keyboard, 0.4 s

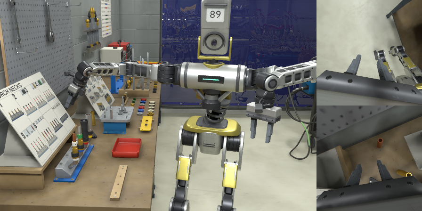R -452 458 1530, -45 89 9, 19 0 98, 45. L 380 436 1054, 0 100 0, -72 0 69, 47. Base. Camera 618, 0 29 96, 100 -1 0

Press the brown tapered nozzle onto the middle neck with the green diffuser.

R> a64 f27 w61 k1 e5 l2
